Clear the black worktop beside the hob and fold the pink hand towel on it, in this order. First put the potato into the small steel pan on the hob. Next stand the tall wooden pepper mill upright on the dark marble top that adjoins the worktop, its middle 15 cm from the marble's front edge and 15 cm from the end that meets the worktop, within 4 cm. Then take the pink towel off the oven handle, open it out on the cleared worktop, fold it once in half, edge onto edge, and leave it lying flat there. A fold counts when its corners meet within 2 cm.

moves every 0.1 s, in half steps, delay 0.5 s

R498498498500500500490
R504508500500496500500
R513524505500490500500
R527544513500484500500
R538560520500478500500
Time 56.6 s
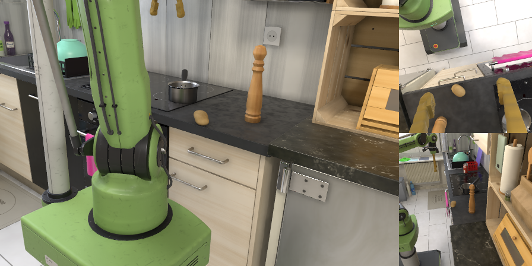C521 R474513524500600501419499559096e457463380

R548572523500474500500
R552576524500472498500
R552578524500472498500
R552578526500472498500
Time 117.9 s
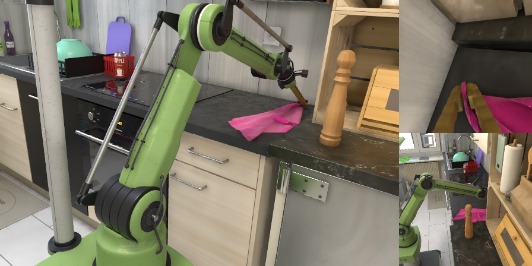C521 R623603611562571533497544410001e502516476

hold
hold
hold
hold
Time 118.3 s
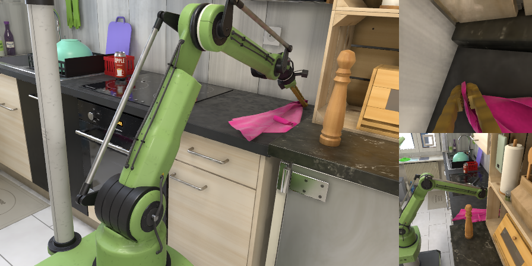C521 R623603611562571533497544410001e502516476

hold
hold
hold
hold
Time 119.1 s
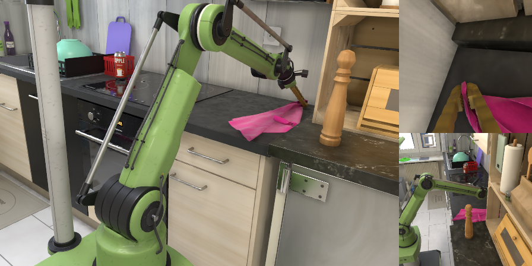C521 R623603611562571533497544410001e502516476

hold
hold
hold
hold
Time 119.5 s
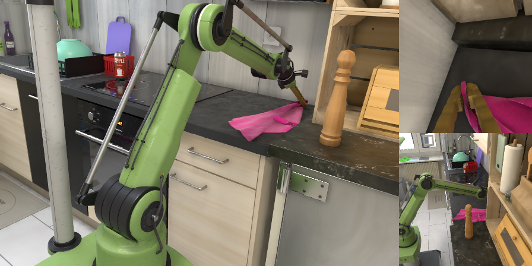C521 R623603611562571533497544410001e502516476

hold
hold
hold
hold
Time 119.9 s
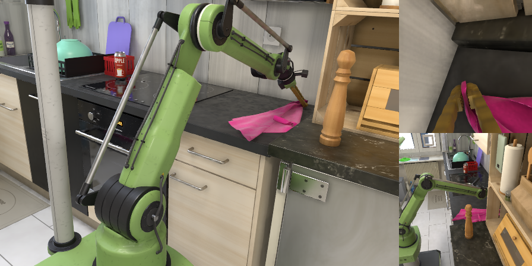C521 R623603611562571533497544410001e502516476

hold
hold
hold
hold
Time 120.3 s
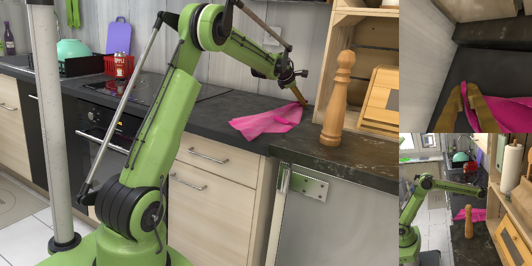C521 R623603612562571533497544410001e502516476

hold
hold
hold
hold
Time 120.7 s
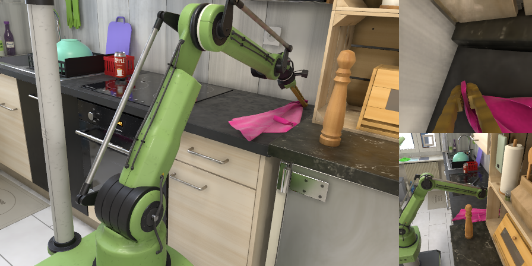C521 R623603612562571533497544410001e502516476

hold
hold
hold
hold
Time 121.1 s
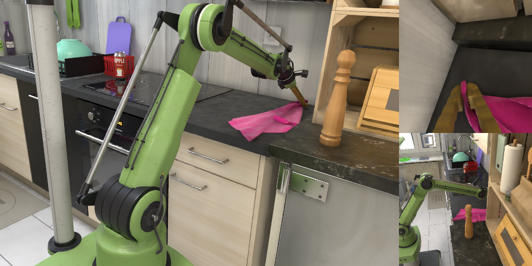C521 R623603612562571533497544410001e502516476

hold
hold
hold
hold
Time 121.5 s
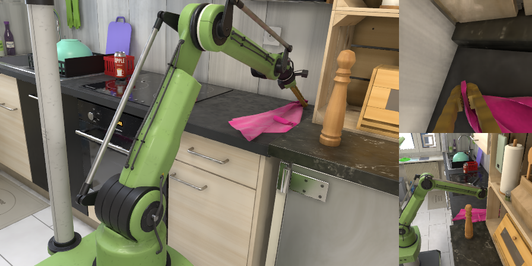C521 R623603611562571533497544410001e502516476

hold
hold
hold
hold
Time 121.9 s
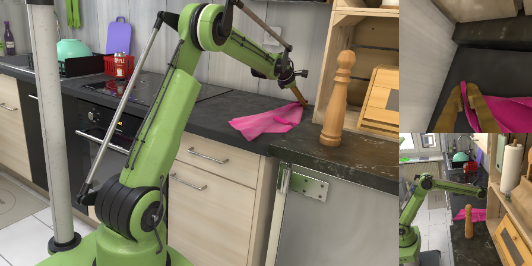C521 R623603611562571533497544410001e502516476

hold
hold
hold
hold
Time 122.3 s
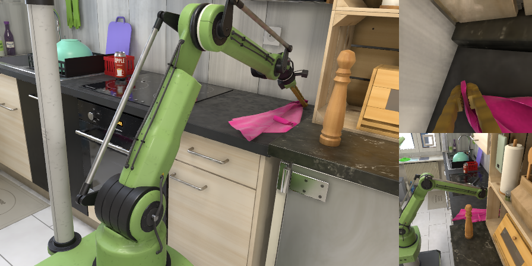C521 R623603611562571533497544410001e502516476

hold
hold
hold
hold
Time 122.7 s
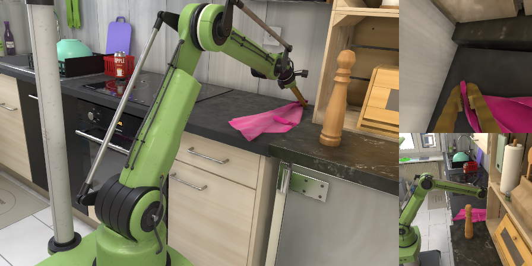C521 R623603611562571533497544410001e502516476

hold
hold
hold
hold
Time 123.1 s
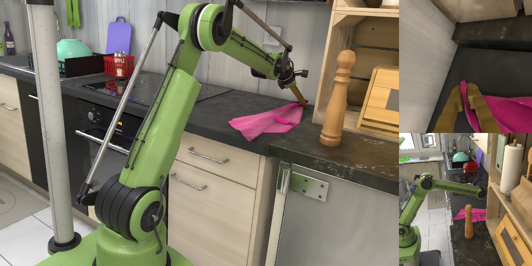C521 R623603611562571533497544410001e502516476

hold
hold
hold
hold
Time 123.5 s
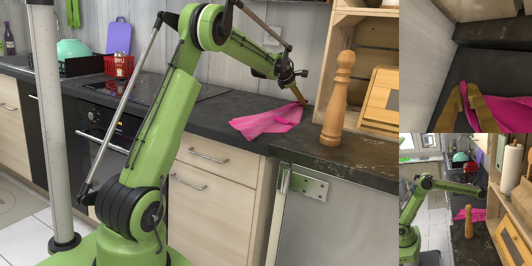C521 R623603611562571533497544410001e502516476

hold
hold
hold
hold
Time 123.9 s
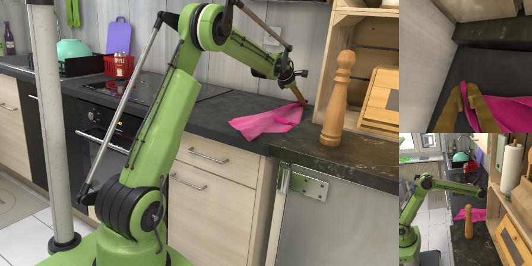C521 R623603611562571533497544410001e502516476

hold
hold
hold
hold
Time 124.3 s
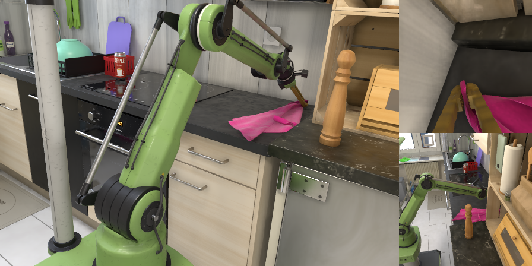C521 R623603611562571533497544410001e502516476

hold
hold
hold
hold
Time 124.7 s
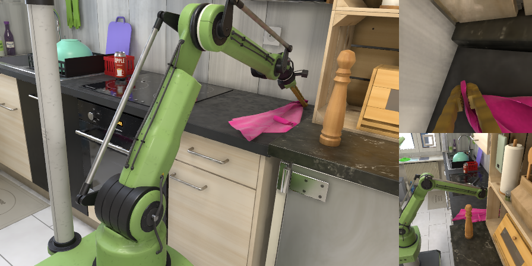C521 R623603611562571533497544410001e502516476

hold
hold
hold
hold
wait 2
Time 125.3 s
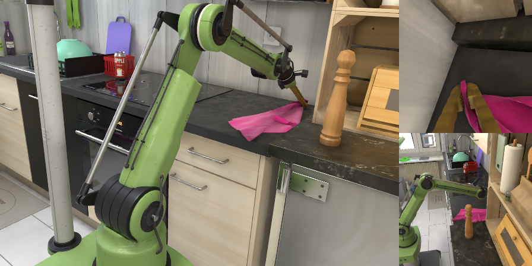C521 R623603611562571533497544410001e502516476

hold
R496504502
R481504510500496500500
R461504522498490500500
R438504534498484502500
R421504544498480502500
R412502549498478502500
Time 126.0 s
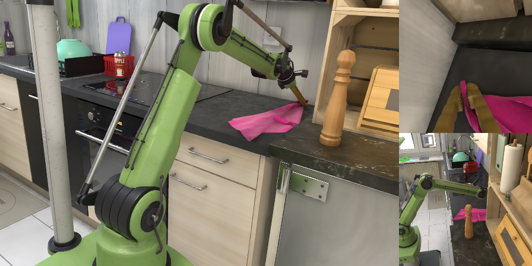C521 R623603612562571533497544410001e502516476

R410502549498476502500
R409502546498476504500
R407502544498478502500
R409502541498478502500
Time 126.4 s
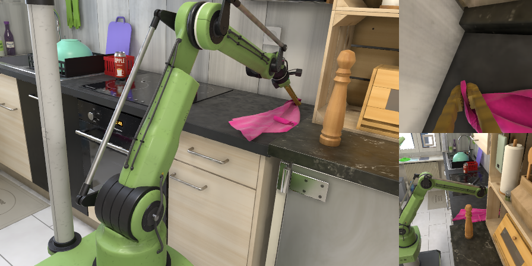C521 R612603618559571538505543410001e498515476

R410502537498478502500
R410502533498478502500
R408502530498478502500
R411502525500480500500
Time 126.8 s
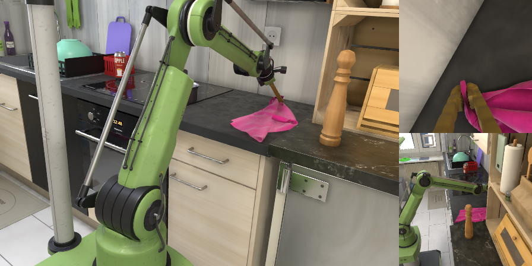C521 R594603627552573545519542411001e493513476

R411502521500480500500
R412504517500482500500
R414504517498482500500
R414504515498482500500
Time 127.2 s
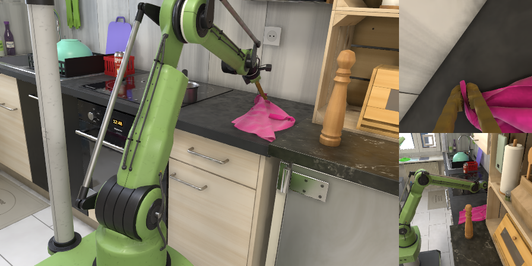C521 R576603634545574551532540414001e488511475

R416506515500482502500
R416506513500482502500
R420506514500484500500
R434506511500486500500
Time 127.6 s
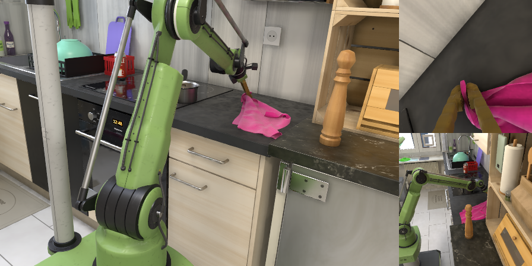C521 R559603638539573556542540419001e482509473

R453508507500490500500
R475508503
hold
R494508499498498502500
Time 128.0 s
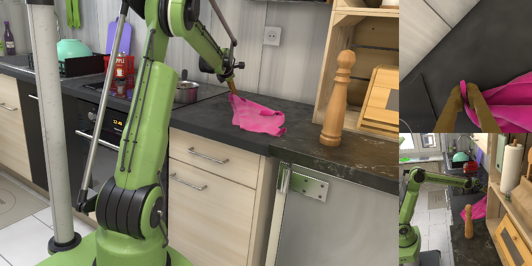C521 R542603640532573560551540424001e478507471

hold
hold
hold
hold
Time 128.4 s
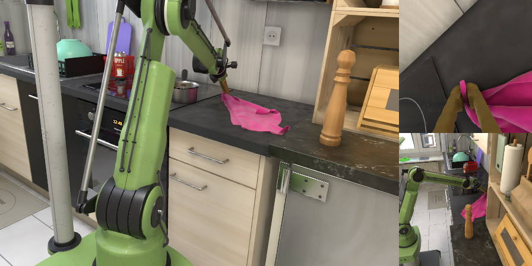C521 R537603641530573562555540426001e477507470

hold
R496508500500500500531
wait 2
R496508500
hold
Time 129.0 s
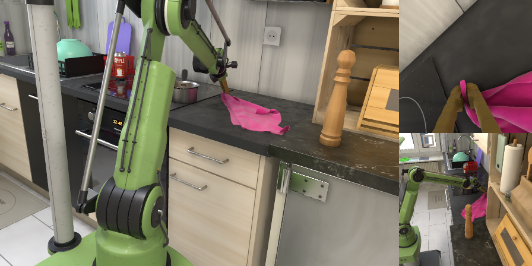C521 R537603641529573562555540426001e477507470

hold
hold
hold
hold
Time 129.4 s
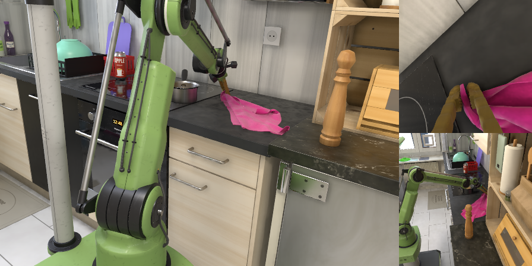C521 R536602641530573562555540427012e477507470

hold
hold
R495498487
R490478477
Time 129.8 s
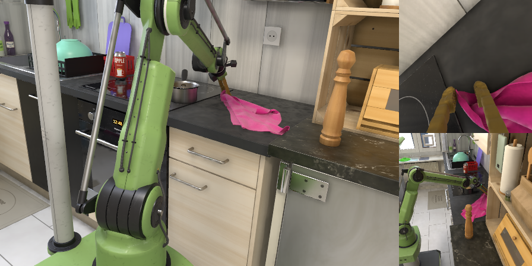C521 R536601642530573562555540427028e477507470

R484448464500502502500
R483424454498504504500
R495420437491516511500
R510430423486528521500
R521442416483536524500
R527450414481540526500
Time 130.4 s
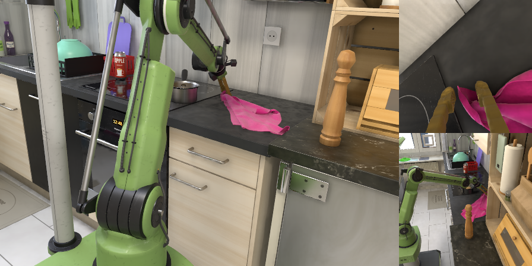C521 R535599639530573561555540426032e475505465

R531454415479542528500
R531452415479542528500
R531452415479542528500
R529454415477542528500
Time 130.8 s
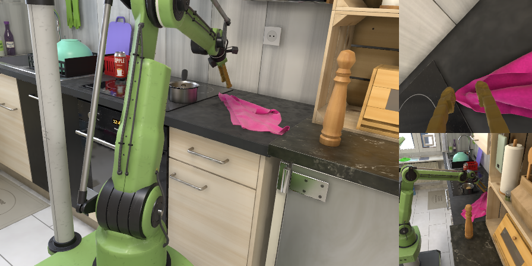C521 R536583625529581552540539417032e473501455

R529454415477542530500
R529452415479542528500
R529456421479538526500
R524462430482534522500
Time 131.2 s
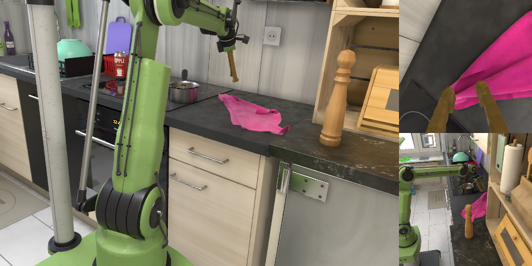C521 R542574608524592531506530405032e474500452

R517472450486526517500
R510478465491518513500
R504488482
hold
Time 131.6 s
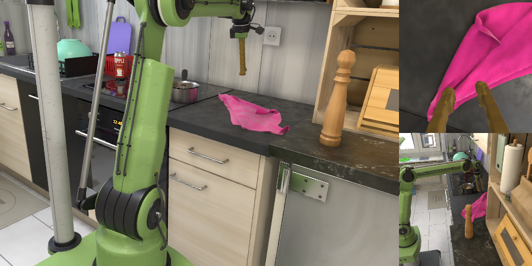C521 R549564590511599511473513405032e478501453

R498498498498500500500
hold
hold
R503508494500488500510
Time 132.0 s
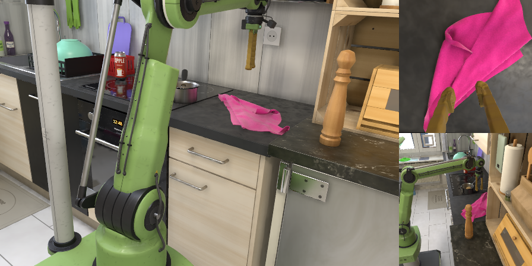C521 R553559581500600501456501410032e481502454

R509522491500472500500
R517538488500458500500
R522546484500448500500
R524554482500440500500
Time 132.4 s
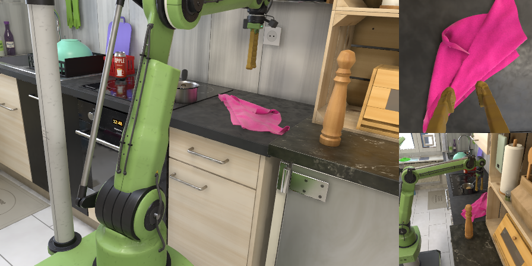C521 R553559581500600500456500410032e482502455

R522554480500436500500
R524558482500436500500
R526562483500438500500
R522566484500448500500
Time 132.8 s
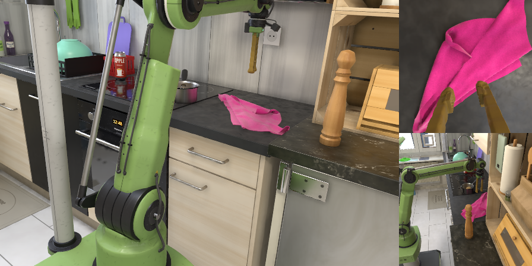C521 R556565579500600500477500403041e482502454

R515566488500458500500
R509560491500472498500
R505552494500486498500
R500546496
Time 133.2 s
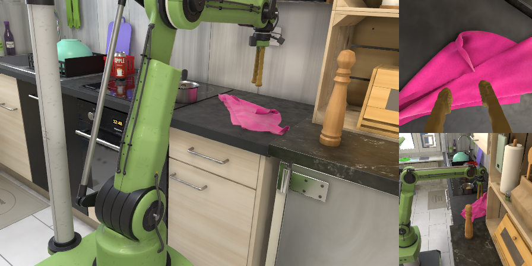C521 R561578576500600500522500403042e484502454

R500542498
R498536498
R498528498
R498516500
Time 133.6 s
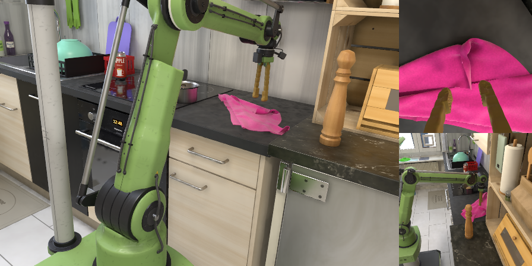C521 R565591574500600500548500412042e485502454

hold
hold
R500498498
R500498498500500500460
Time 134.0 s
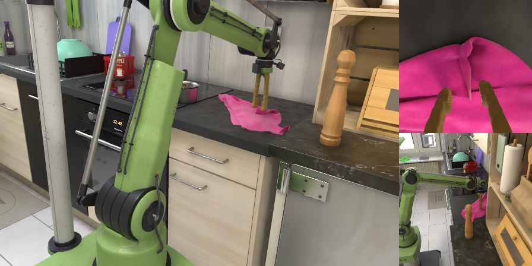C521 R565600574500600500548500412042e486503456

R498498498500500500460
R498498498502500500460
R498498498502500500463
hold
hold
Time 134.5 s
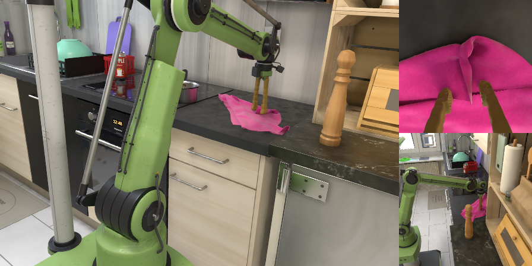C521 R565602574500600500548500412042e486503456

hold
hold
hold
hold
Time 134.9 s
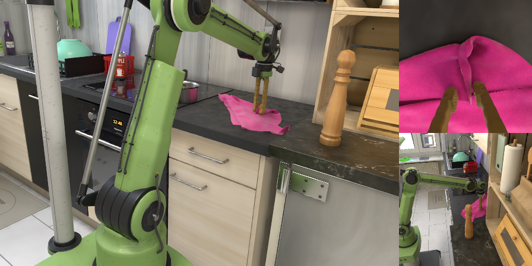C521 R565602574500600501548500412015e486503456

hold
hold
hold
hold
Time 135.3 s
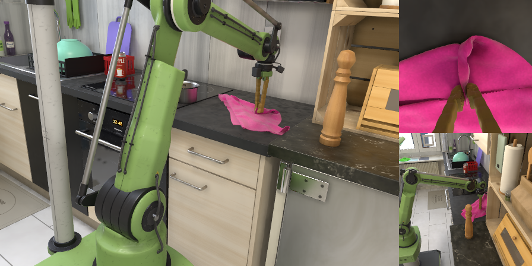C521 R565602574500600500548500412001e486503456

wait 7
R494474499500512500500
R490448499500526500500
R484424496500538500500
R480414496500546500500
R478406498500550500500
R480406498500552500500
R482408498500554500500
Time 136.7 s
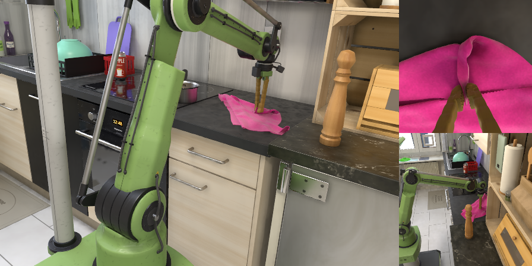C521 R564599574500600500543500410001e485502455

R484410500500556500500
R497422508500558500500
R511436513500560500500
R526458521500562500500
